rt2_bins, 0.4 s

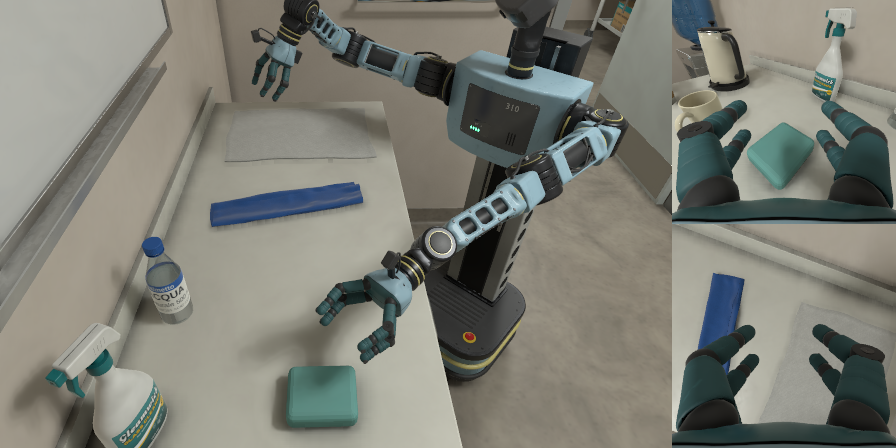R 486 -495 1137, 46 -20 -86, -39 -92 0, 59, tips 19 -38 131, 19 38 131, -19 38 131, -19 -38 131. L 863 141 1051, 98 -7 -19, -7 -100 0, 77, tips 19 47 131, 19 -47 131, -19 -47 131, -19 47 131. Camera 1187 422 1657, -55 -51 -66, -69 73 1

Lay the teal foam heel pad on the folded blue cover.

0 128 128 99 128 128 128 120 128 128 128 128 128 128 128 128 128 128 128 128 128 128 99 128 128 128 78 128 128 128 128 128 128 128 128 128 128 128 128
